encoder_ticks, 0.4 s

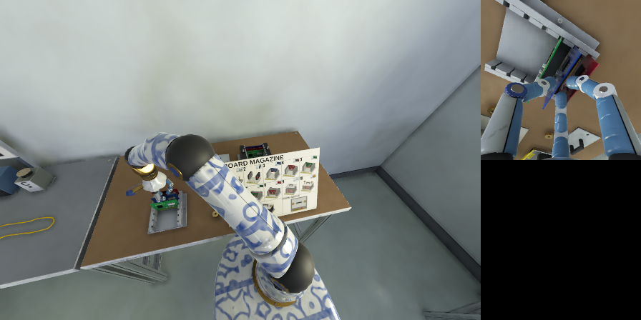R joints -41 45 4 80 -3 55 47, 460 377 936, 0 0 -100, 100 -3 0, 19, tips 0 -17 147, 15 9 147, -15 9 147. Torso joints 573. Base. Camera 16 132 1595, 64 -16 -75, -24 -97 0
1585,2562,2092,2961,2014,2671,2584,19,0,-17,147,15,9,147,-15,9,147,573,0,0,2048

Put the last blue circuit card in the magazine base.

1585,2565,2092,2962,2013,2665,2584,12,0,-13,147,11,6,147,-11,7,147,573,0,0,2048
